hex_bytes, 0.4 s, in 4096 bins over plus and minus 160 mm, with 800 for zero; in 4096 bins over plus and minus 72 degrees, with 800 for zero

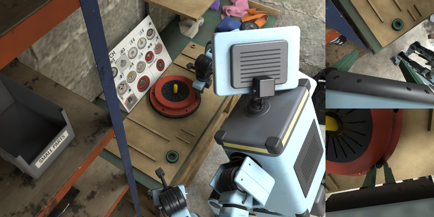R 185 1166 905, 0 100 0, 54 0 84, 21. L 11 1083 381, -9 88 47, 98 0 19, 110. Base. Camera 1237, 0 82 57, 100 0 0

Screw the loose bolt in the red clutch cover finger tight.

8088087F48008006CECFF800800800800800800000800800800
